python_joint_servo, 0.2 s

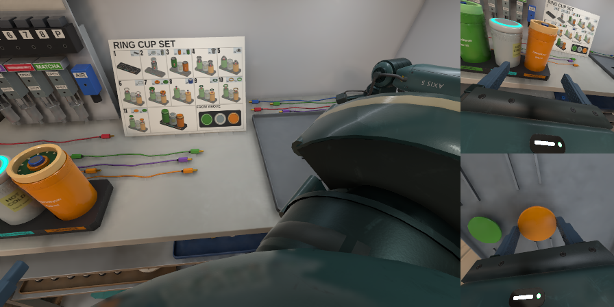R joints 86 124 -101 92 -88 75 -80, 128 -670 53, 0 0 -100, 73 -68 0, 75. L joints 48 72 -81 128 -56 -12 -62, 433 127 127, 65 -73 -18, -75 -67 0, 105. Torso joints 405. Base. Head -48 46. Camera 84 -60 484, 47 -52 -72, -74 -67 0
right.servo_j([1.495, 2.159, -1.769, 1.602, -1.538, 1.308, -1.389])
right.gripper.move(0.075)
left.servo_j([0.833, 1.256, -1.409, 2.240, -0.970, -0.215, -1.080])
left.gripper.move(0.105)
torso.move(0.405)
base.move(0.000, 0.000, 0.000)
head.move(-0.832, 0.798)

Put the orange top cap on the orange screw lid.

right.servo_j([1.486, 2.164, -1.740, 1.607, -1.532, 1.330, -1.390])
right.gripper.move(0.066)
head.move(-0.831, 0.798)
